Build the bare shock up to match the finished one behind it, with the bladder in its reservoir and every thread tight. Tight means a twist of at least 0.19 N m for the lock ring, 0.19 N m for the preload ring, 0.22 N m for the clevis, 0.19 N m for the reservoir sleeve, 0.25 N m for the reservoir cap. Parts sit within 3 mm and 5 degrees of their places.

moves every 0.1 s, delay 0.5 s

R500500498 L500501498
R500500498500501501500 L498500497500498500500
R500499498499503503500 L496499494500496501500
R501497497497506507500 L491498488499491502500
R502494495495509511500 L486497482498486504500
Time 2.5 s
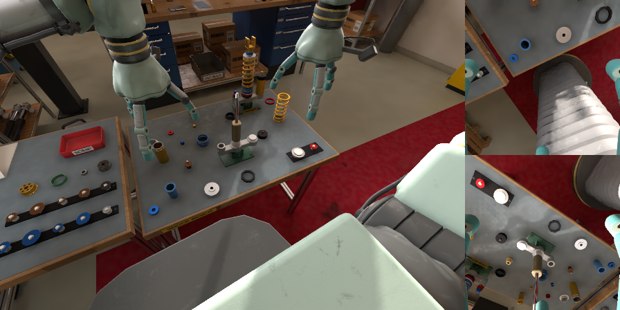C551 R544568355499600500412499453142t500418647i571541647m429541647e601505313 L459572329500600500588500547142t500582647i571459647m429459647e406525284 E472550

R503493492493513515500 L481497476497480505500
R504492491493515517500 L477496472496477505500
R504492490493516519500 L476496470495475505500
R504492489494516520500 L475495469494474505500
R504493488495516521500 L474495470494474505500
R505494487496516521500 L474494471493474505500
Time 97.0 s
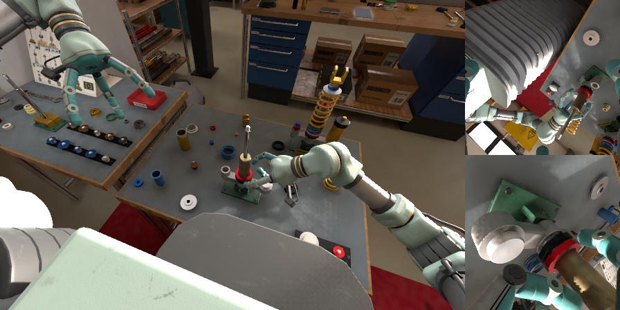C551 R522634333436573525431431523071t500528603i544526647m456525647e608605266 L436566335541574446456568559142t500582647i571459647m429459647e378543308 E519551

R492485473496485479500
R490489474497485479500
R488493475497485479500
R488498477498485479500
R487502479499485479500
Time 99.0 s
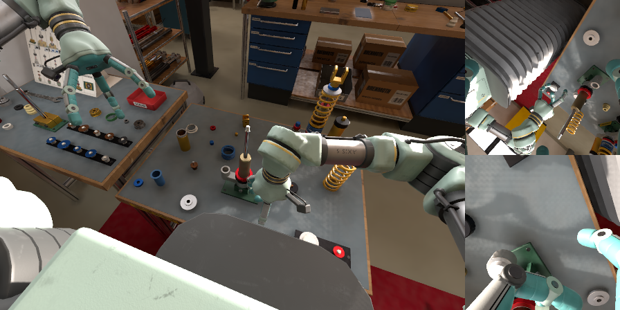C551 R523629309499600501402500479071t500528603i544526647m456525647e592570296 L436566335541574446456568559142t500582647i571459647m429459647e378543308 E519551

Rt500444508i522513500m479512500
Rt500459500i524514499m476513499
Rt500469498i522512499m479512499
Rt500482499i514508499m485508499
hold
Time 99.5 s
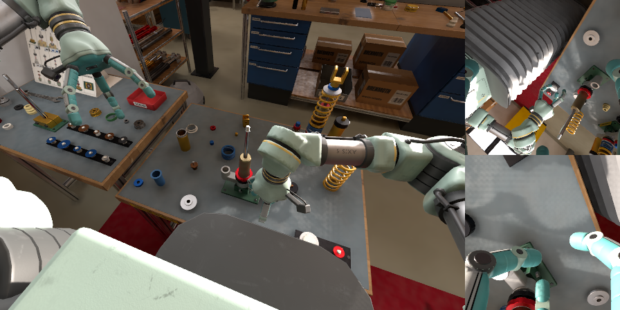C551 R523629309499600501402499479072t500465646i542524647m458524647e592570296 L436566335541574446456568559142t500582647i571459647m429459647e378543308 E519551

hold
hold
hold
R500502499
R500508499
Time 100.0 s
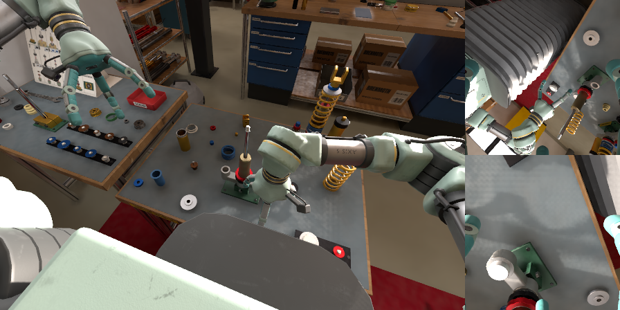C551 R523629309499600500402499479142t500418647i571541647m429541646e592570296 L436566335541574446456568559142t500582647i571459647m429459647e378543308 E519551

R500514501
R500517503
R500515507
R500511515
R499507523
R496503522500500500500
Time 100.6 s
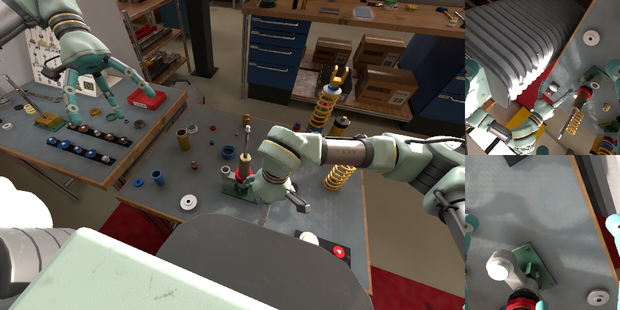C551 R523630309499600500402499479142t500418647i571541647m429541646e592571296 L436566335541574446456568559142t500582647i571459647m429459647e378543308 E519551

R492501517
R490501513m493500498
R489502511m488501497
R491502513m485499496
R490501513m482498495
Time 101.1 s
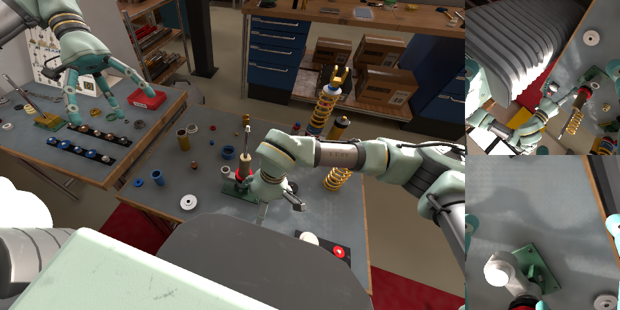C551 R523634313499600500402499479142t500418647i571541647m430541647e591573296 L436566335541574446456568559142t500582647i571459647m429459647e378543308 E519551

R482500508m482496495
R475499499m482494495
R482498482m485493496
R499498466m492495497
R523499462m505499502
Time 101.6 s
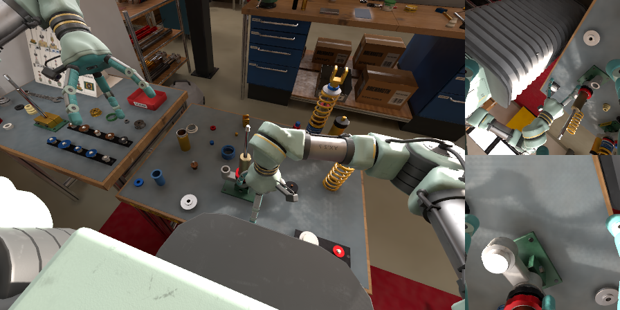C551 R518635318499600500403499477142t500418647i571541647m439546649e586572299 L436566336541574446456568559142t500582647i571459647m429459647e378543309 E519551

R543499468m509501503
R553499486
R555499503
R549499524m502500501
R538499539
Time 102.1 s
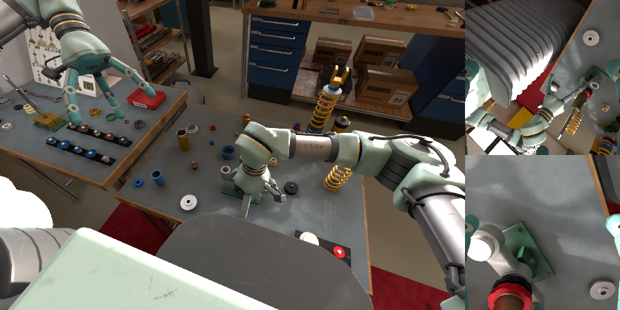C551 R512634316499600500402500479142t500418647i571541647m419540643e581573299 L436566335541574446456568559142t500582647i571459647m429459647e378543308 E519551

R522500551
R505501557
R486502553
R472502542
R468502514
